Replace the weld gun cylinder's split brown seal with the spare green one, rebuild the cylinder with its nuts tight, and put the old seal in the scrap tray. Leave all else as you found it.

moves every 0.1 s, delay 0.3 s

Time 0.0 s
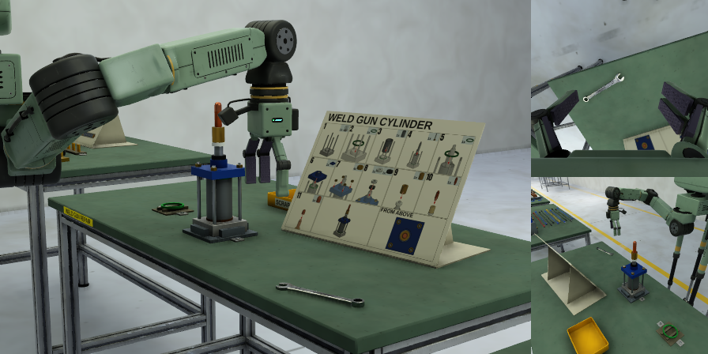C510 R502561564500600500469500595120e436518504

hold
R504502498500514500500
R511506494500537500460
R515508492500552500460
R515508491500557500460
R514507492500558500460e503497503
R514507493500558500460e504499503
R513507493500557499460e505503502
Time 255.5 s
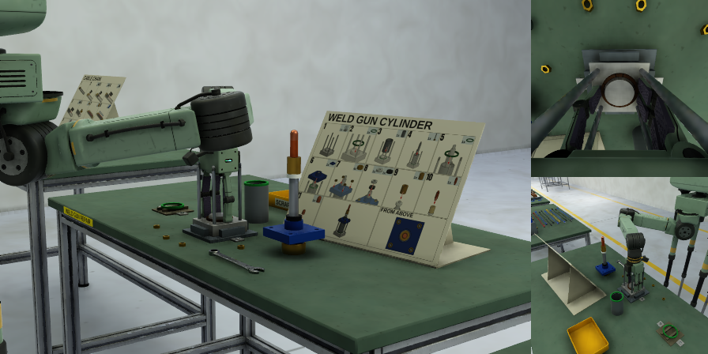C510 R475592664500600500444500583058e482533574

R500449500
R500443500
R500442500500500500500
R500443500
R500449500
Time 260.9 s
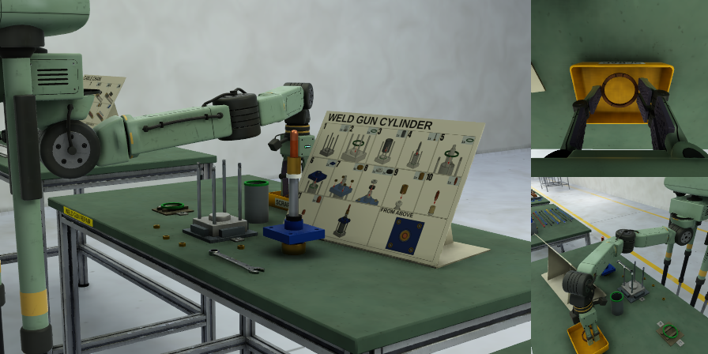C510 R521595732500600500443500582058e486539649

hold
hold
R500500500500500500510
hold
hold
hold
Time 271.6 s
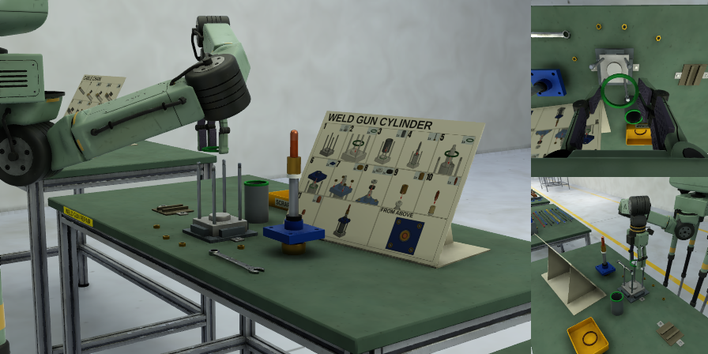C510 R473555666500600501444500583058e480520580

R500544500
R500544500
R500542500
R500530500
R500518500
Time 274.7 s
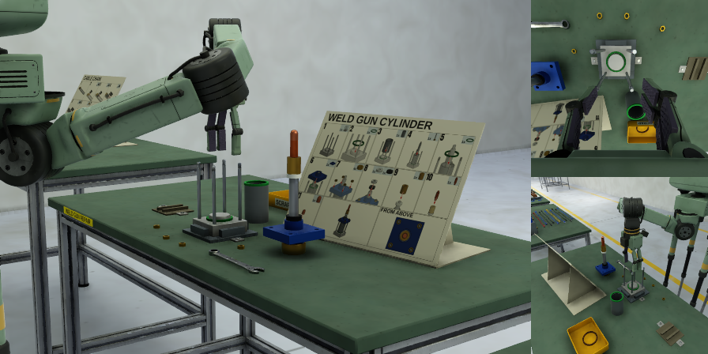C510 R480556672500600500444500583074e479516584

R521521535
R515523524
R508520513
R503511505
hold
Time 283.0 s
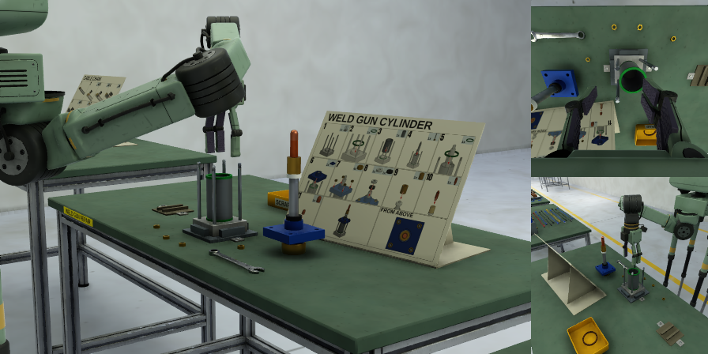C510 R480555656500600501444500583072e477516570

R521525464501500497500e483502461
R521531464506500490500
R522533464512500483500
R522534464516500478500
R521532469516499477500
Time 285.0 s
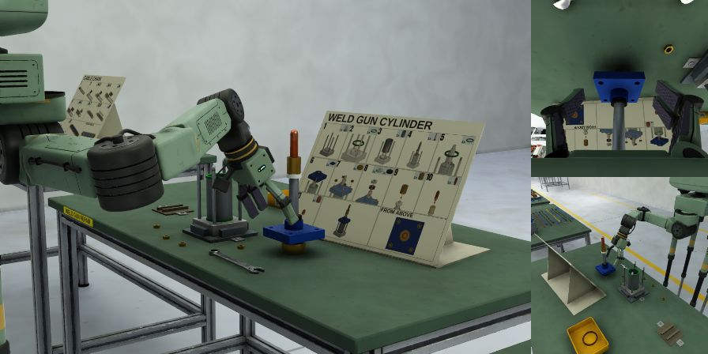C510 R505584619541587528443500582106e450546517

R508516505
R507516505
R504510503
hold
hold
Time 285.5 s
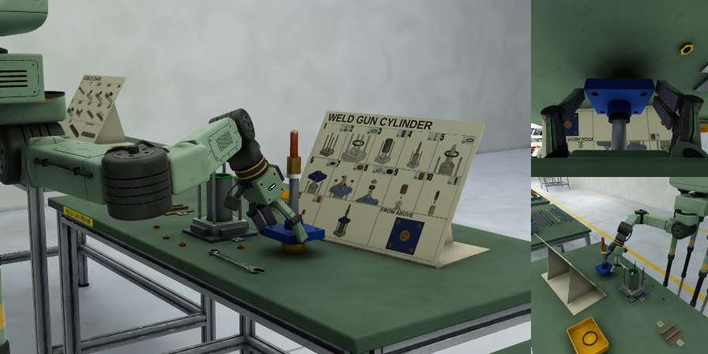C510 R510594622541587528443500582106e454551520

R500500500500500500466
hold
hold
hold
hold
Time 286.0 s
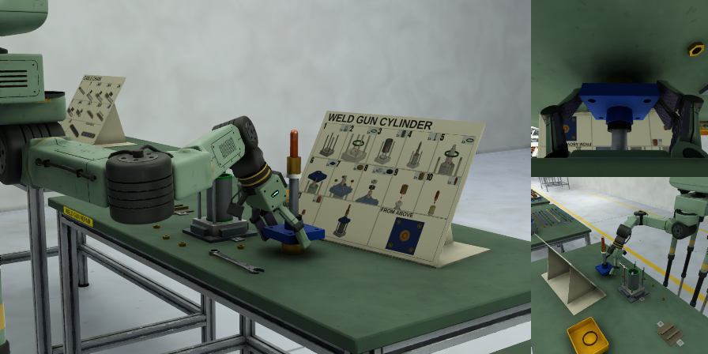C510 R511597623541587528443500582105e455552521

hold
hold
hold
hold
hold
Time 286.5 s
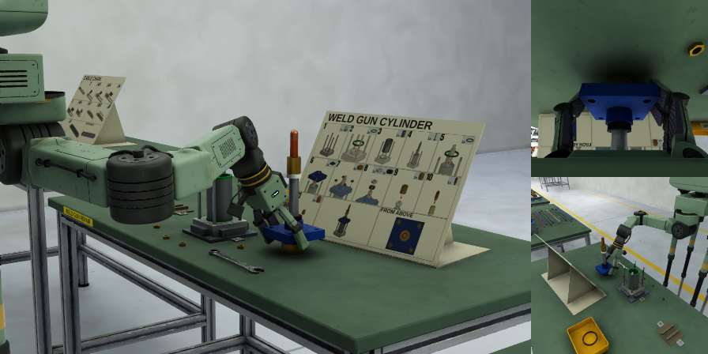C510 R511597623541587528443500582090e455552521

R500488500
R500477500
R501466500e502486501
R500462500
R500468500
R500477500
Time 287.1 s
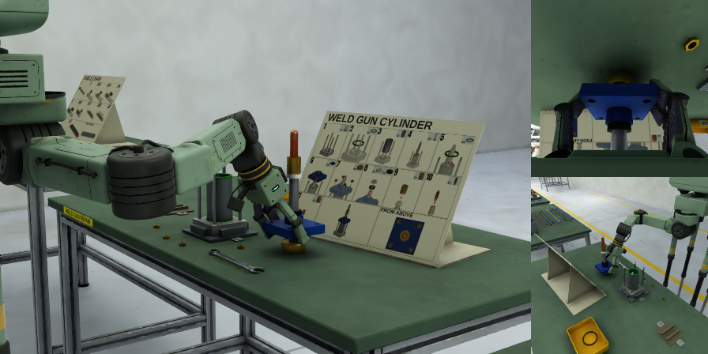C510 R511593623541587528443500582089e455549521

R500484500
R500487500
R500489500
R500488500
R498479502501500499500
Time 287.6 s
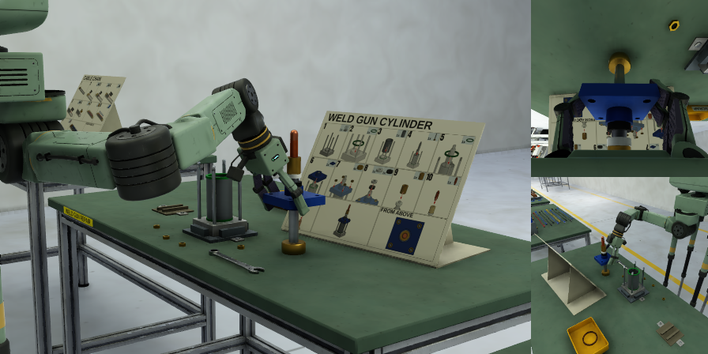C510 R511579623541587528443500582089e456543522

R495469504
R487462510
R480455517
R473455523
R470458527
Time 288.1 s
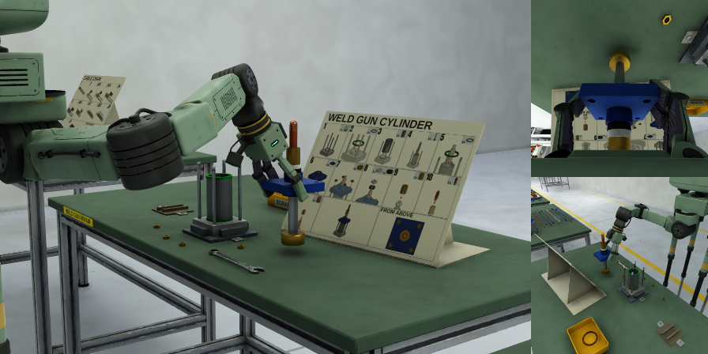C510 R511571624541587528443500582089e457538523

R468461528
R468461528
R468460527
R469458526e507473528
R468462529e514483536
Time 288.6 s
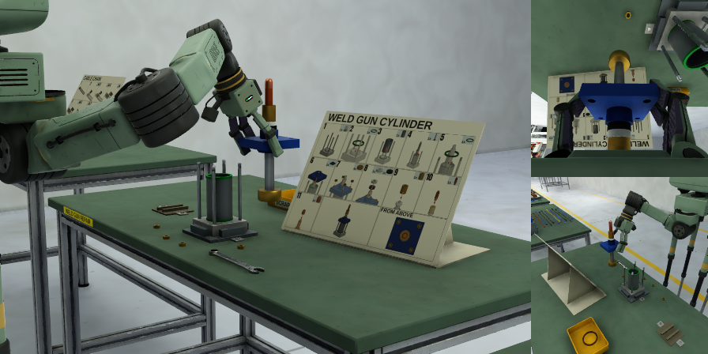C510 R497550636541587528443500582089e461522532

R467469532501501499500e513483539
R469480533e511483539
R472490530e514493538
R480502523e512500528
R488511515
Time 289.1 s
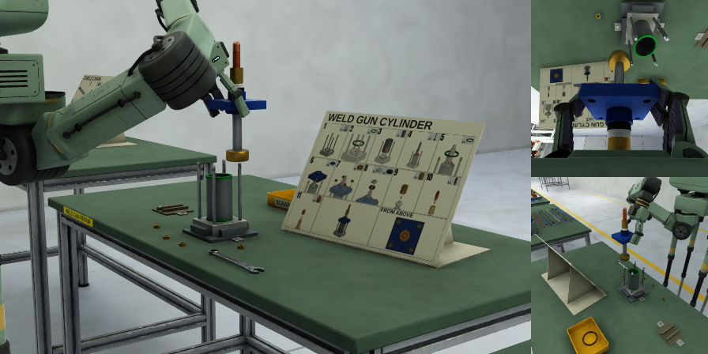C510 R481532651541587528444500583089e467509550

R494518506
R497522501
R499520499
R500515499
R499512499
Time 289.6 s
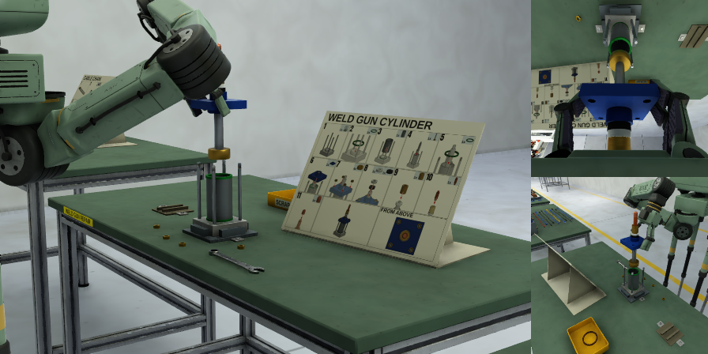C510 R472536662541587528444500583089e471508562

R499514499
R499519499
R499524499
R499527499
R498528499
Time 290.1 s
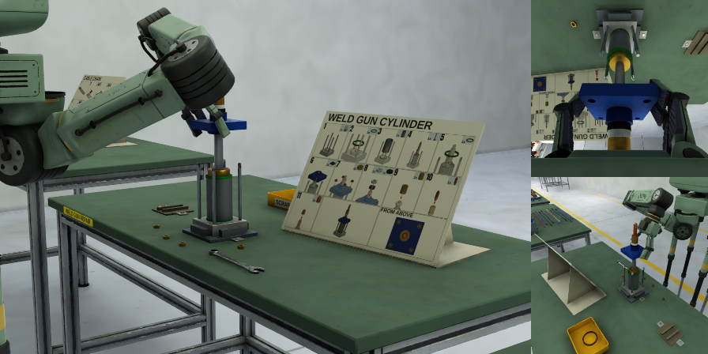C510 R472547662541587528444500583089e473512561

R498522499
R499515499
R499509499
R499507499
hold
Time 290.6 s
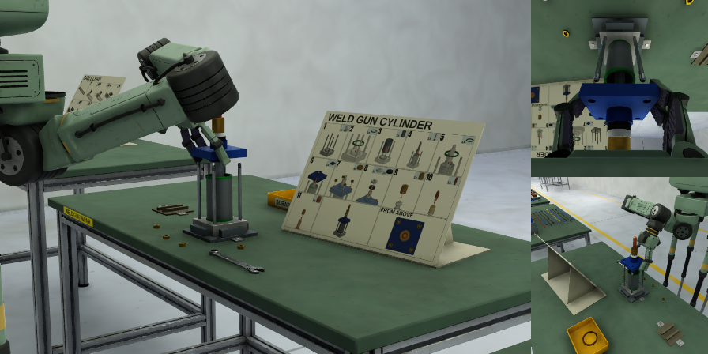C510 R471562662541587528444500583089e475518560

hold
R499498499
hold
hold
R499500500
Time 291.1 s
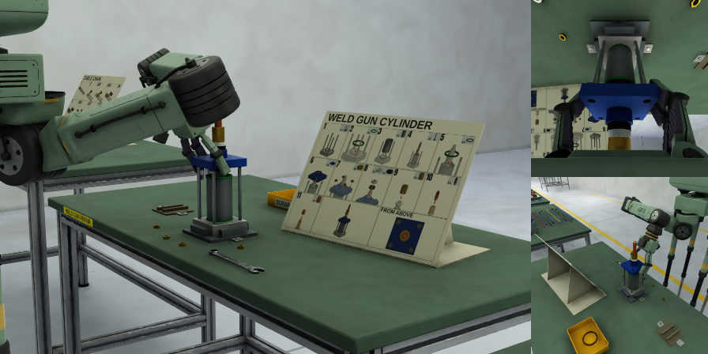C510 R472566662541587528444500583089e476520559

R499502500
R499503500500502500500
R499503499
R499501499500499500500
R499501498500496500500
hold
R499501499500501500500
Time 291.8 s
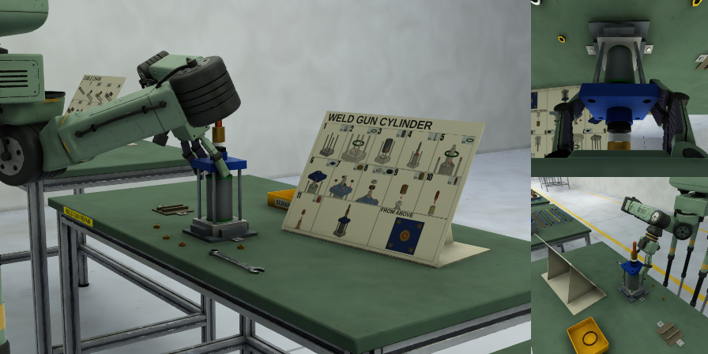C510 R471567662542587527445500583089e476520560

R499501499
hold
hold
hold
R499503499
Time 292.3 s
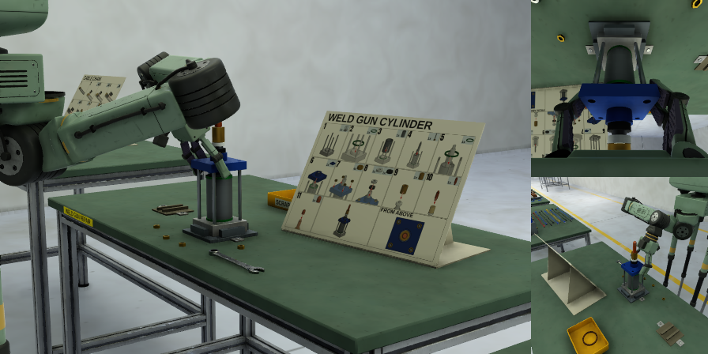C510 R471568662542586528444500583089e476520559

R499507499
R499509499
R499506499
R499503499
hold
hold
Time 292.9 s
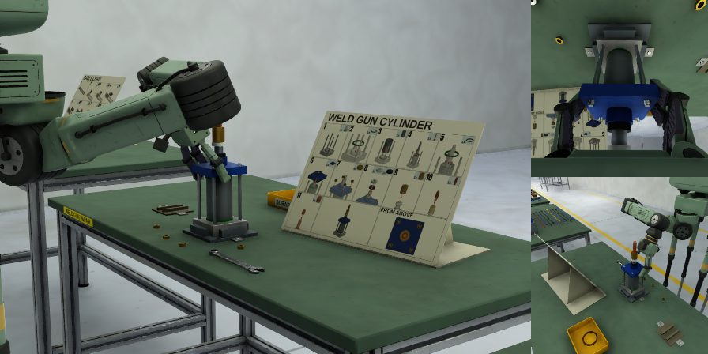C510 R471571662542586528444500583089e476521559

R500503500500500500517
hold
R500502500
hold
hold
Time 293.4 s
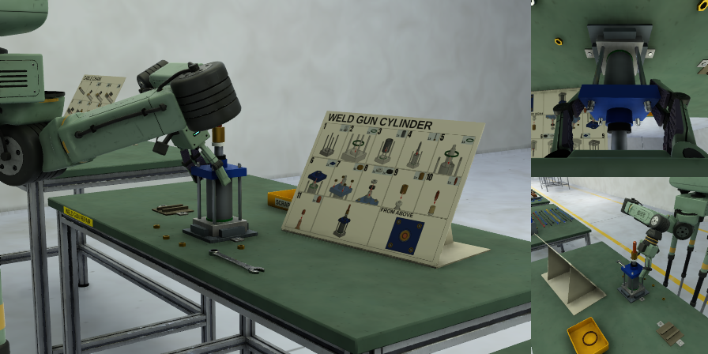C510 R471572662542586528444500583093e476522560

hold
R496492497
R490479493
R486471489501502501500e494490494
R485473486501505503500e495493492
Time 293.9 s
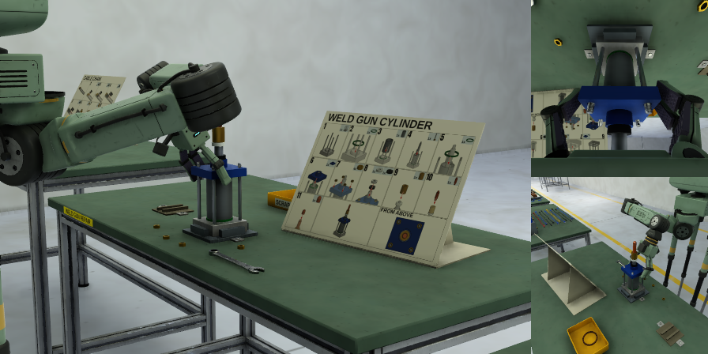C510 R471572662542586528444500583106e476522560

R486479479504514508460e493495486
R487487469508528515460
R490497461510539520460
R494505457511546523460
R501513460509547522460
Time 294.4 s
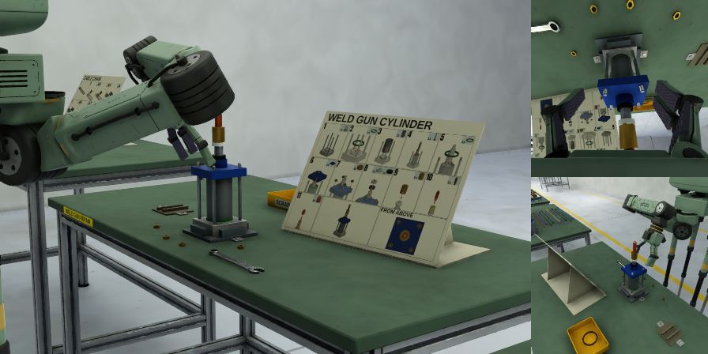C510 R464559654539588527456492590104e473518555

R509520465506544519460
R518525474504544518460
R525529484504548518460
R529531493502551518466
R531532500500553517500
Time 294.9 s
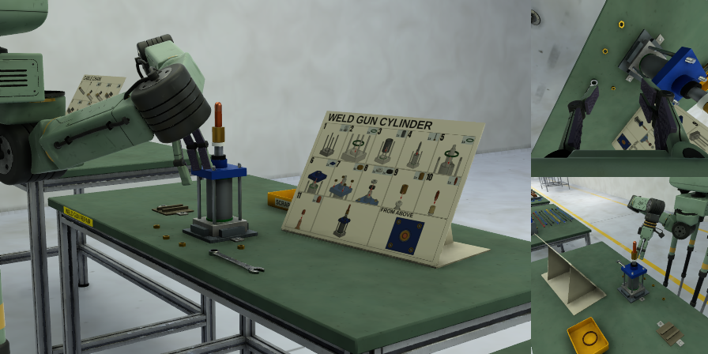C510 R464565634523596517540475588062e465523537

R532532504498555515500
R531532506496555514500
R528533506495550512500
R523534506494540508500
R515527504495526505500
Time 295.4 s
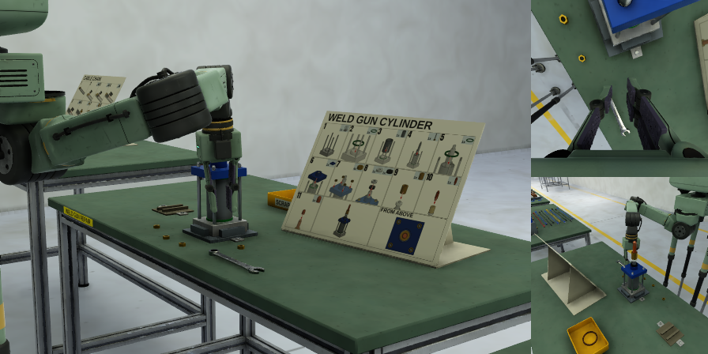C510 R480582632502600506599497515024e466524538

R506514502498512502500
hold
hold
hold
hold
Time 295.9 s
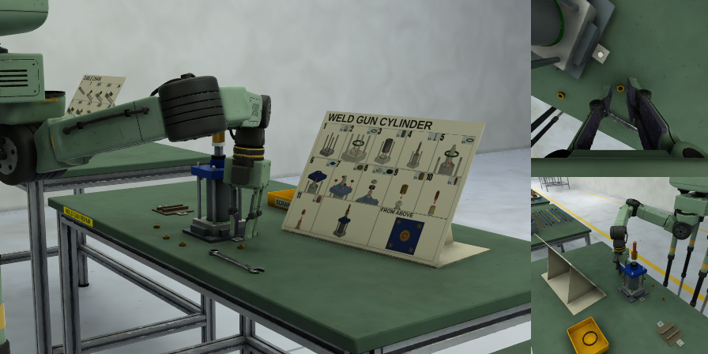C510 R488594634491600500593508464024e472526547

hold
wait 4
R501507500500498500500
R501514500500497500500
R500515501
R500512500
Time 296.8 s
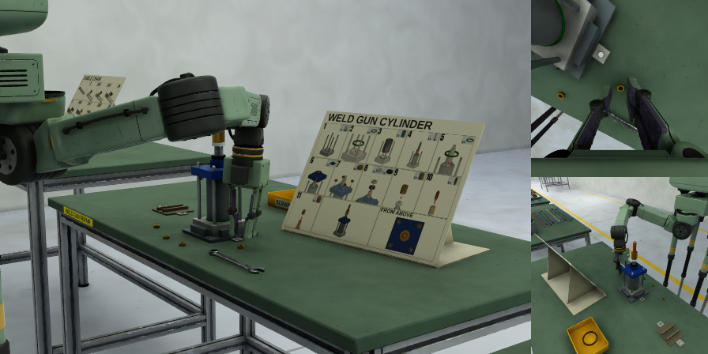C510 R488594634492600500593508465024e472526546

R500506500
R500502500
R500502500500500500486
hold
hold
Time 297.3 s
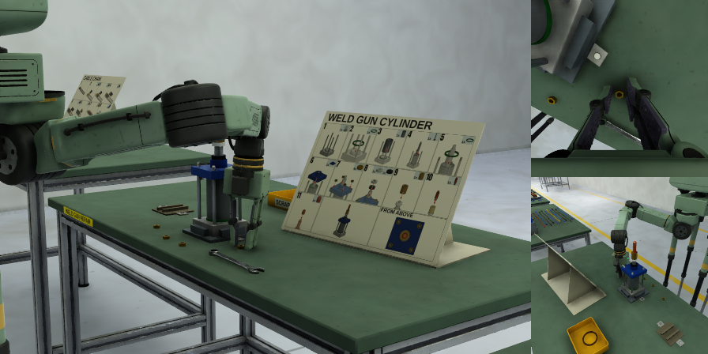C510 R489600634492600500594507467024e473528547

hold
hold
hold
hold
hold
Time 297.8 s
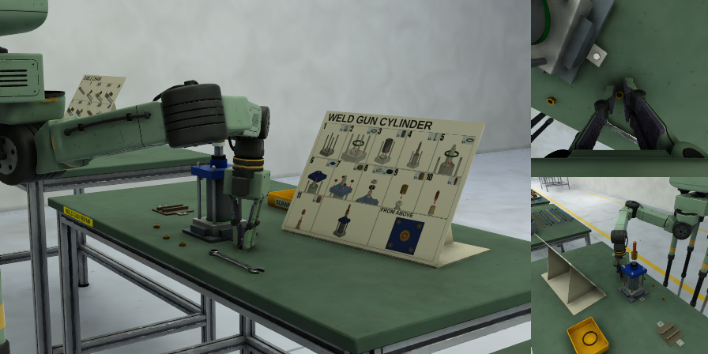C510 R489600634492600500594507467013e473528547

R500489501
R500476503500501501500
R501463509500504501500
R501456517500506502500
R502454522500507502500
R504456523500506502500
R505454522500505501500
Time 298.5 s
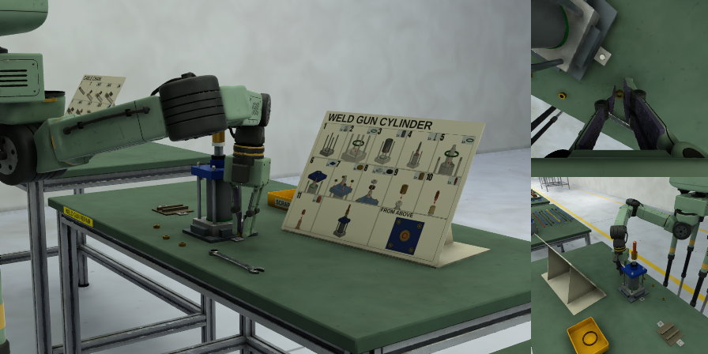C510 R489591636491600500593508465013e472524548

R506455521500504501500
R504458523500503501500
R502464526500503501500
R498473529500503501500e507499529
R494481529500504501500e509506528
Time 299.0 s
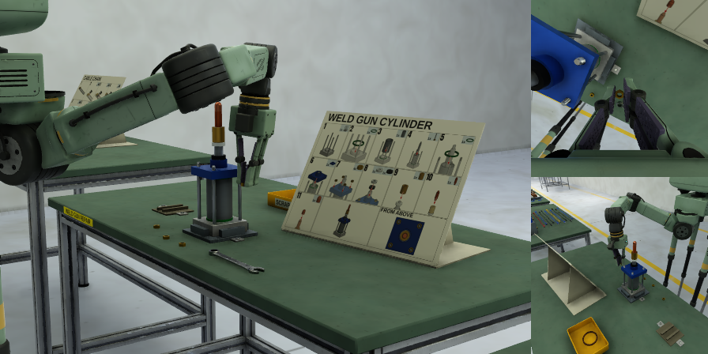C510 R491567647489599501589511455013e473513560

R491494523500503500500e506505520
R491501515500502500500
R495503507
hold
hold
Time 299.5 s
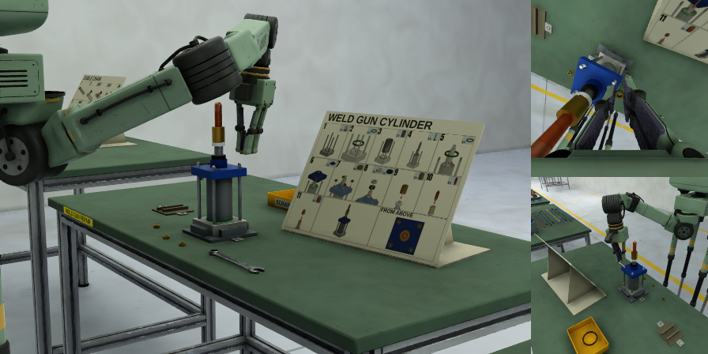C510 R489554661487599502586512450013e476511574

hold
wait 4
R499500500
R499501500
R499507501500500499500
R499514502500500497500
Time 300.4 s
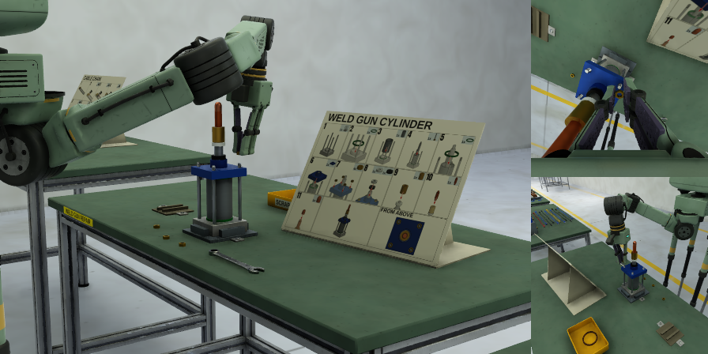C510 R488555663487599502586512450013e476512575

R499515502
R500511501
R500506500
hold
R500501500
